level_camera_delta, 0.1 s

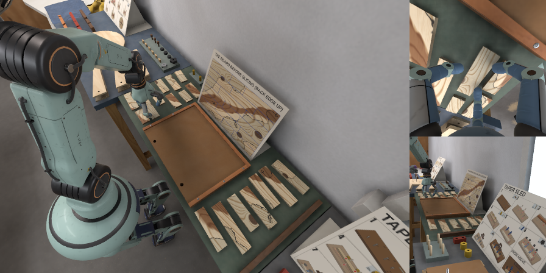R -251 671 585, 5 100 3, -83 6 -56, 58, tips 0 -37 139, 32 19 139, -32 19 139. Base. Camera 693, 0 84 54, 100 0 0

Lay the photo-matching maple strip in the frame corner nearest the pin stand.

R496504500500500502501t500500500i500500500m500500500 B500500500
